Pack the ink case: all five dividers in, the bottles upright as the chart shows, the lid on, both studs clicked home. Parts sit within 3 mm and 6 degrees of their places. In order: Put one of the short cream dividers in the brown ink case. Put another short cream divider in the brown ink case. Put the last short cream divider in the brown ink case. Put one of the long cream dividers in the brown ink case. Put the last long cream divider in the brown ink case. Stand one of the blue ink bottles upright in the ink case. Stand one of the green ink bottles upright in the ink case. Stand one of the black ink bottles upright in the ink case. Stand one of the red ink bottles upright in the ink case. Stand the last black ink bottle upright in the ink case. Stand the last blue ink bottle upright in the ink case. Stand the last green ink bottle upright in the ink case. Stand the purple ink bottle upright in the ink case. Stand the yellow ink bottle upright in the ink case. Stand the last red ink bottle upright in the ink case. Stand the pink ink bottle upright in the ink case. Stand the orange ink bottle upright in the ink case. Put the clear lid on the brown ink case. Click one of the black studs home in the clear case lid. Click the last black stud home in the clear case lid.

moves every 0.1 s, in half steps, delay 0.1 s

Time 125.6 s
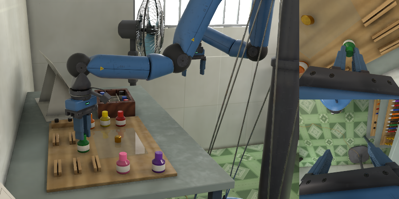C516 R555593680500600500408500462094e619554635 L445605506500600500446500416020e522545533

L500442500
L500432500
L499440502
L500458503
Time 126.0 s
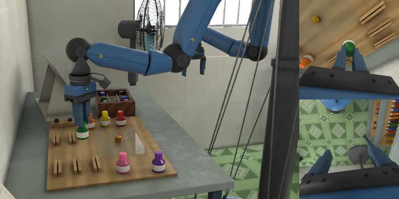C516 R555593680500600500408500462094e619554635 L445592506500600500446500416020e521545533

L502480501
hold
L500500500
hold
L500498503500502500500
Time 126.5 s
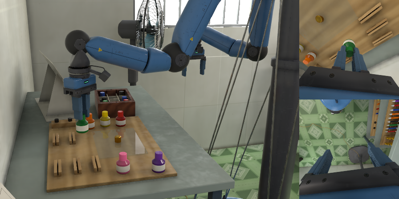C516 R555593680500600500408500462094e619554635 L445590507500600500446500416020e520545533

L503492520500504500500
L506488543500506500500
L506492571500510500500
L504496591500516500500
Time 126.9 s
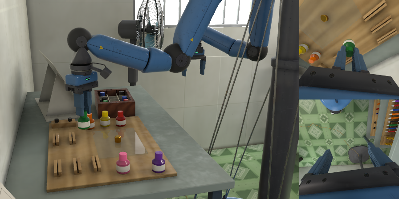C516 R555593680500600500408500462094e619554635 L446588516500600500442500418020e522546536

L506500602500518500500
L510502607502518501500
L511502609503518500500
L511498609501518498500
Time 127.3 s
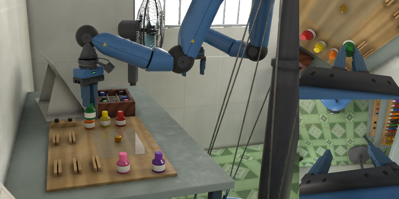C516 R555593680500600500408500462094e619554635 L448588539500600499431500427020e526548544

L510498610501520498500
L507500608502520501500
L505500607502520501500
L507500608502522501500
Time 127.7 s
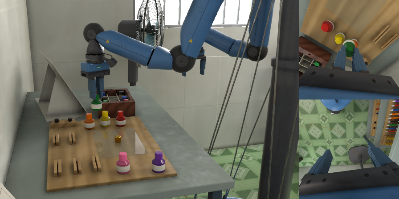C516 R555593680500600500408500462094e619554635 L450588563500600499421500438020e527549551

L505498607501520498500
L504496606501520498500
L506498605502520501500
L509500605502520501500
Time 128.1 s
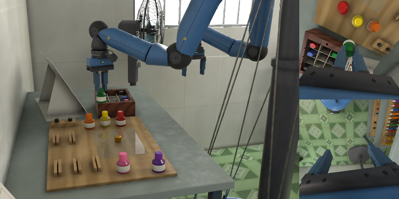C516 R555593680500600500408500462094e619554635 L451588587500600499413500451020e525547559

L509500605500520500500
L509498605500520500500
L509498605503520500500
L508496603503518500500
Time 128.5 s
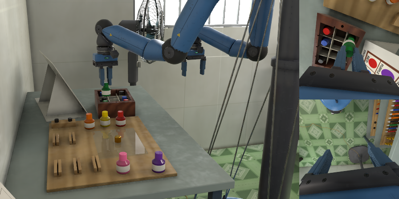C516 R555593680500600500408500462094e619554635 L453588610500600499406500466020e521543568

L509496602502516501500
L511498599500516500500
L509502585500512500500
L504504567502508501500
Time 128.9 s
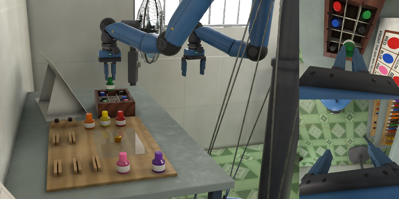C516 R555593680500600500408500462094e619554635 L456588632500600499403500476020e517537580

L504512540502506501500
L503516517
L500512503
hold
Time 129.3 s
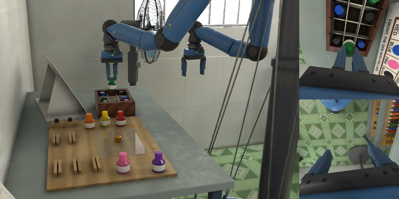C516 R555593680500600500408500462094e619554635 L456591637500600500402500479020e516535583

hold
hold
L502502501
L502508501
L500518500
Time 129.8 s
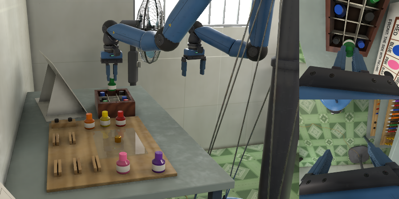C516 R555593680500600500408500462094e619554635 L456592637500600500402500479020e517535583

L500528500
L500534500
L503538500
L503538500
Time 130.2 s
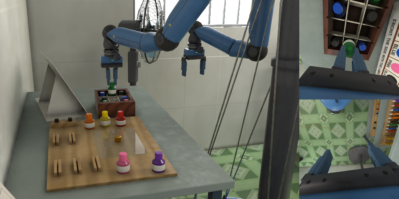C516 R555593680500600500408500462094e619554635 L456599637500600500402500479020e516535583

L501538498
L500532500
L500524500
L500512500
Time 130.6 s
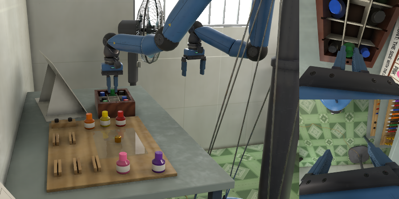C516 R555593680500600500408500462094e619554635 L456606637500600499402500479020e516535583

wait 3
L500500500
hold
L500502500
L500504500500500500514
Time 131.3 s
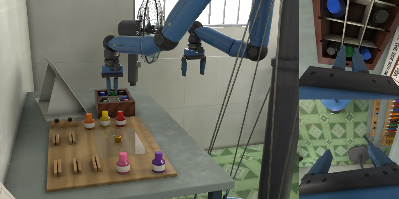C516 R555593680500600500408500462094e619554635 L456608637500600500402500479020e516535583

L500502500500500500510
hold
hold
hold
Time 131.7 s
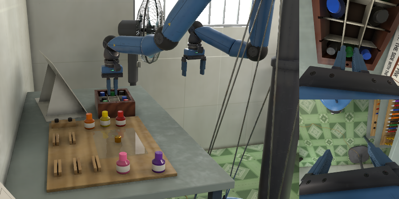C516 R555593680500600500408500462094e619554635 L456608637500600500402500479023e516535584

hold
hold
L500498500
hold
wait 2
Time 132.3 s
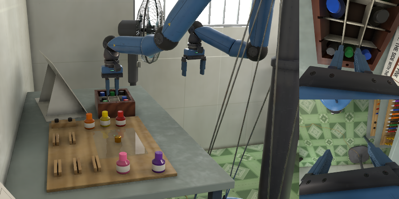C516 R555593680500600500408500462094e619554635 L456608637500600500402500479030e516535584

L500480500
L500462497
L504460481
L507468459
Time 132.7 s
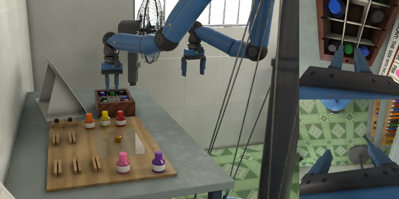C516 R555593680500600500408500462094e619554635 L456602636500600500402500479030e517536582

L515478430
L519484408501500498507
L522490396
L523494391
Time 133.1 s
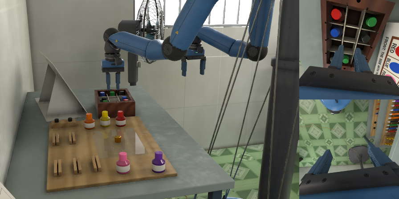C516 R555593680500600500408500462094e619554635 L460598618500600501402500479030e525545569

L524500390
L525504393
L529506390
L530504389
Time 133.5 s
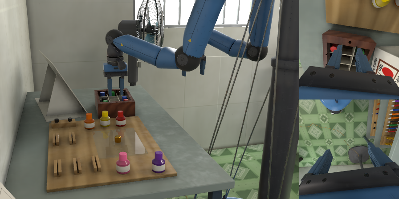C516 R555593680500600500408500462094e619554635 L466598594500600501402500479037e537551557

L530500392
L529498393
L528500395
L528502395
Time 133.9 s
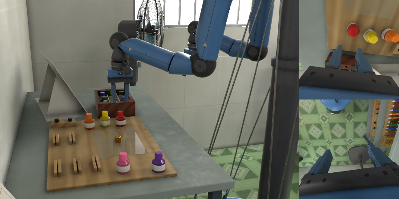C516 R555593680500600500408500462094e619554635 L472598570500600501402500479037e548553549

L528502395
L531500394
L532502393
L535504392
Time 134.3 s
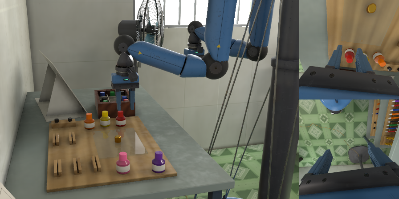C516 R555593680500600500408500462094e619554635 L479598547500600501402500479037e558554546

L535502392
L534498394
L534498397
L535500399
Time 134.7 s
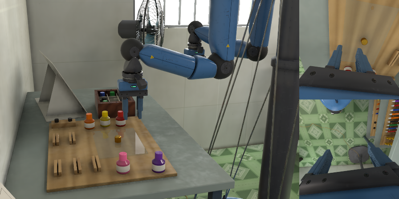C516 R555593680500600500408500462094e619554635 L486598524500600501402500479037e561554548

L537502399
L538500395
L536498393
L536498393
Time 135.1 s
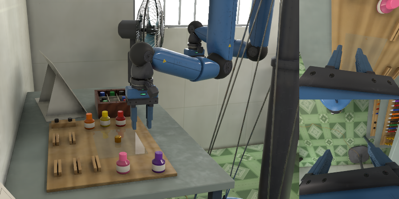C516 R555593680500600500408500462094e619554635 L495598502500600501402500479037e558554547

L539504397
L539508403
L535510417
L526510435
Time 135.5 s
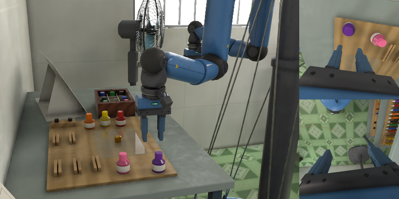C516 R555593680500600500408500462094e619554635 L503599482500600501402500479037e553554541

L518514461
L508516481
L502512494
hold
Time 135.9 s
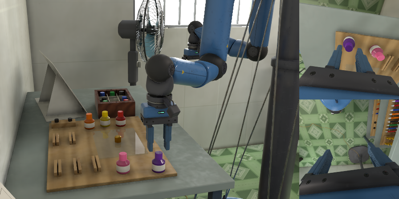C516 R555593680500600500408500462094e619554635 L505602476500600501402500479037e552553539

hold
L503510500
L504520498
L504522498
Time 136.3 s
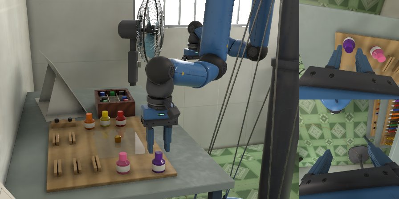C516 R555593680500600500408500462094e619554635 L506604476500600500402500479037e552553539

L501516498
L500510500
hold
hold
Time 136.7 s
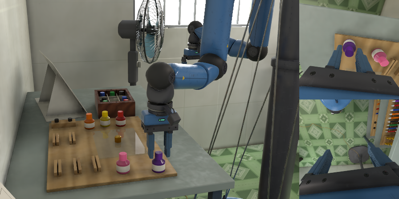C516 R555593680500600500408500462094e619554635 L506607476500600500402500479037e552553539

L501498498499500502463
hold
L500500500
hold
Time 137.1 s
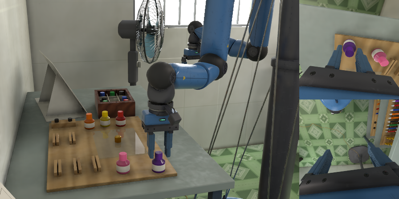C516 R555593680500600500408500462094e619554635 L506607476500600500402500479030e553553539

hold
hold
L500496500
L500480503
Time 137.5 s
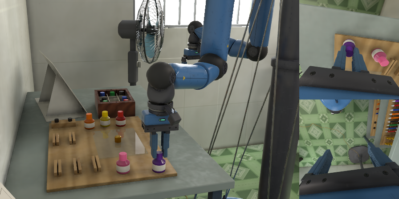C516 R555593680500600500408500462094e619554635 L506607476500600500402500479020e553553539

L502462504
L502446504
L502436501
L501444498
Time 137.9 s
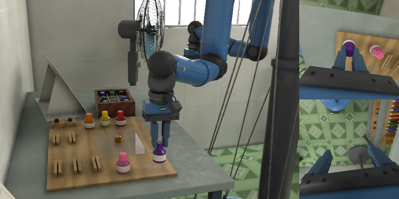C516 R555593680500600500408500462094e619554635 L506596476499600499402499479020e552553539

L502460497501500498500
L501480498
hold
L498498499
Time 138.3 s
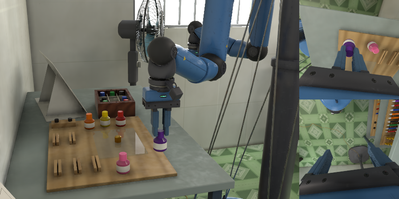C516 R555593680500600500408500462094e619554635 L506590476500600500402500479020e551553537

hold
L498498503
L491492520
L478486541
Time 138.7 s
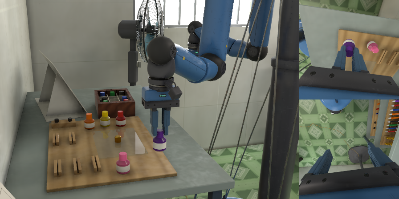C516 R555593680500600500408500462094e619554635 L505590478500600500402500479020e551553538

L464488568
L456494589
L457498592499500502500
L473500559
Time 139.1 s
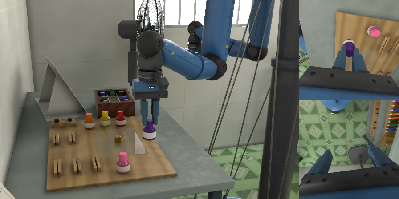C516 R555593680500600500408500462094e619554635 L497588495500600499402500479020e554554544

L492500519
hold
hold
hold
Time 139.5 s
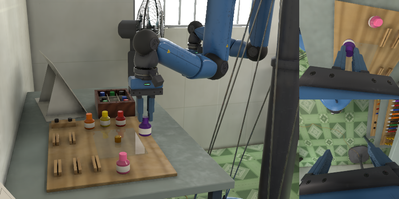C516 R555593680500600500408500462094e619554635 L496588497500600499402499479020e555554544

L484502516
L466504535
L445504554
L430504568
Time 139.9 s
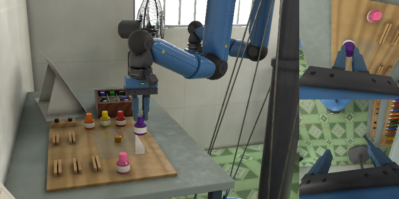C516 R555593680500600500408500462094e619554635 L489589504500600499402500479020e553554544

L423504578
L425504584
L432502589502498501500
L438498591
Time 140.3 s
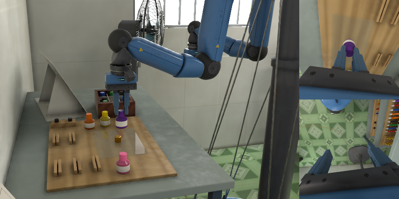C516 R555593680500600500408500462094e619554635 L472590522500600499402500478020e546553543

L446498589
L456502586
L462500588
L466498593
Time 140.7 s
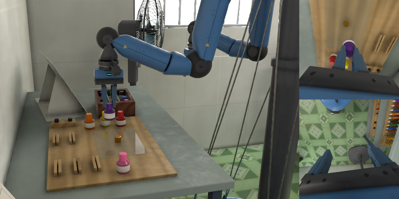C516 R555593680500600500408500462094e619554635 L462590542500600499402500478020e540552545

L472498598
L480496601
L488500607503500500500
L495504611
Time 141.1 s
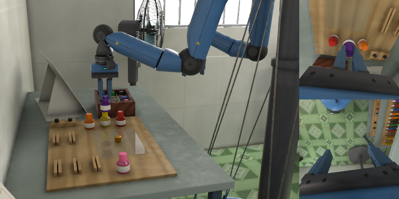C516 R555593680500600500408500462094e619554635 L457590564500600499402500478020e534551550

L502502612
L508498609
L516498605
L523500599
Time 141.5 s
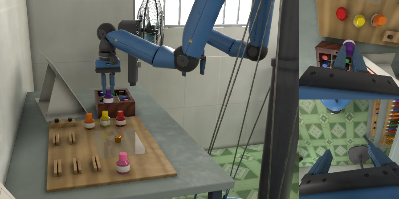C516 R555593680500600500408500462094e619554635 L459590589500600499402500478020e531549557

L522502587
L519504567
L512506543
L507510525
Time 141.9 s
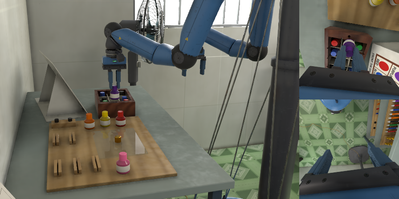C516 R555593680500600500408500462094e619554635 L463591604500600499402500478020e531548562

hold
L500502503
hold
hold
L501502496
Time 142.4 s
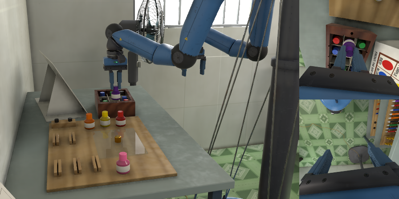C516 R555593680500600500408500462094e619554635 L463592605500600500402500478020e531548563

L497506493
L499520494
L501534498
L500546500
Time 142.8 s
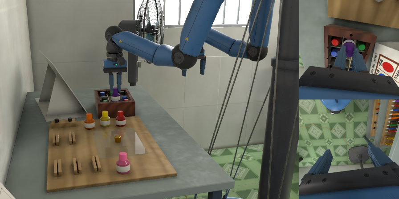C516 R555593680500600500408500462094e619554635 L463597604500600500402500478020e532549562

L499550502
L500544500
L502534501
L500518500
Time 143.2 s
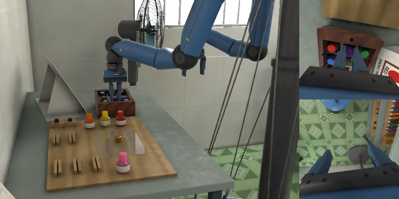C516 R555593680500600500408500462094e619554635 L463607604500600500402500478020e532549562

L500504500
hold
hold
L500500500
L501504498500500500515
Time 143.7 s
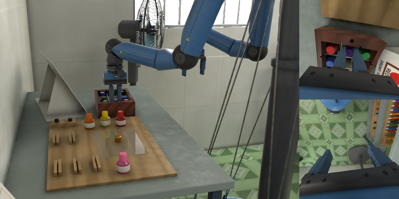C516 R555593680500600500408500462094e619554635 L463607604500600500402500478020e532549562

L501502498500500500510
hold
hold
hold
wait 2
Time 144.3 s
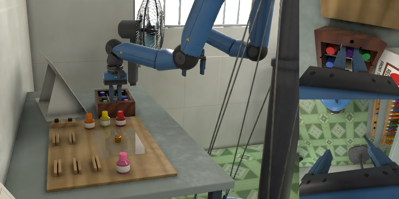C516 R555593680500600500408500462094e619554635 L463608604500600500402500478020e532549562

hold
hold
hold
L500480500
L499462494
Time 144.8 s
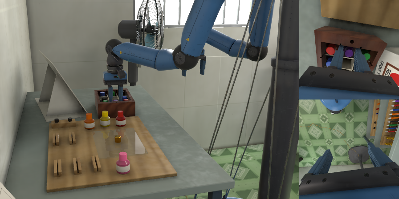C516 R555593680500600500408500462094e619554635 L463607604500600500402500478030e532549562

L497460483
L496470468
L491482440
L487492415500500500507
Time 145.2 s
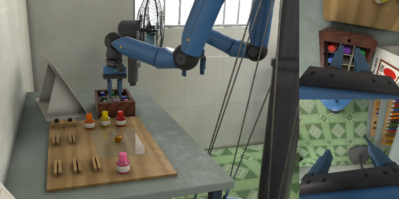C516 R555593680500600500408500462094e619554635 L462600599500600500402500478030e533550559

L488498406
L490502407
L488504413
L488506420
